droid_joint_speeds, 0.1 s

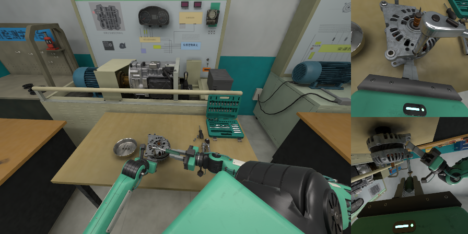R joints -39 48 7 125 -30 8 70, 441 -333 170, 87 47 -12, -47 88 0, 21. L joints 32 -6 -62 82 -156 56 4, 531 -262 70, 34 -62 -71, -87 -49 1, 0. Torso joints 680. Camera 117 -61 734, 59 -52 -62, -67 -75 0

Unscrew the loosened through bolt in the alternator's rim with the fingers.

[0.01, -0.05, -0.02, -0.05, -0.01, 0.05, -0.03, 1.00, 0.00, 0.00, 0.00, 0.00, 0.00, 0.00, 0.00, 1.00, 0.000]
